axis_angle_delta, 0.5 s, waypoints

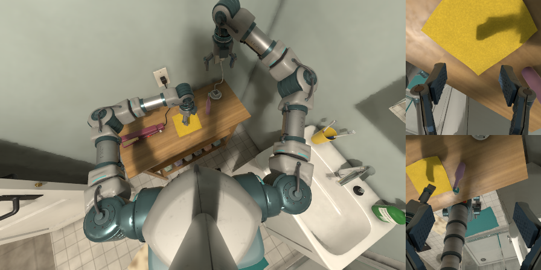R 554 -152 1155, 0 0 -100, 0 -100 0, 96. L 450 10 924, 0 0 -100, 84 -54 0, 67. Base. Head -8 69. Camera 59 -9 1666, 35 -5 -93, -14 -99 0

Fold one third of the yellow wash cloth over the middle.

right position: 0.0 0.0 0.0; rotation: -1.00 -0.05 0.06 0.1
left position: 5.7 3.4 -3.0; rotation: 0.01 0.04 1.00 31.5; gripper: 4.6
